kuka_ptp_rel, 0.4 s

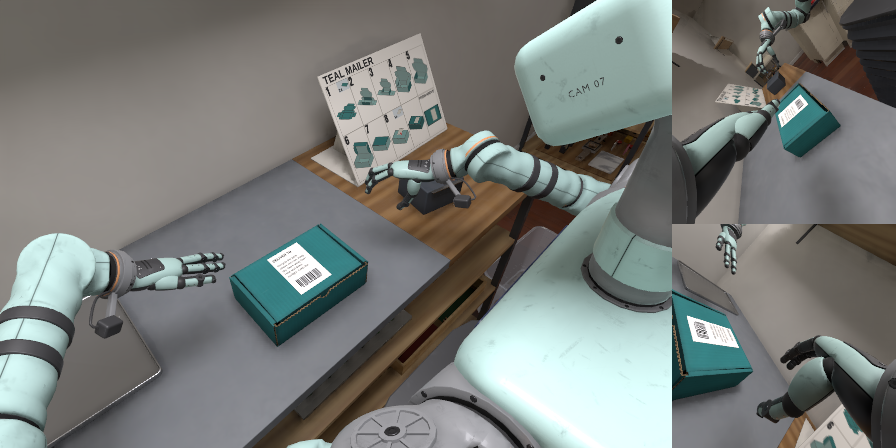R joints 9 53 -9 135 60 -61 33, 429 -203 1026, 38 23 -90, 77 47 44, 60, tips 12 3 104, 18 75 105, 3 75 105. L joints 60 66 -54 89 142 -77 -41, 491 218 1021, 1 -11 -99, -6 99 -11, 24, tips 47 -87 62, 23 -119 84, 4 -129 85. Torso joints 306. Base. Camera 23 332 1575, 52 -51 -68, -70 -71 0

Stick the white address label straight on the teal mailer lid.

R: PTP_REL {A1 0.03, A2 0.01, A3 0.00, A4 -0.06, A5 0.04, A6 0.02, A7 -0.03}
R: GRIP(59.7)
L: PTP_REL {A1 -0.62, A2 1.96, A3 0.68, A4 0.28, A5 1.17, A6 -0.81, A7 0.00}
L: GRIP(24.1)
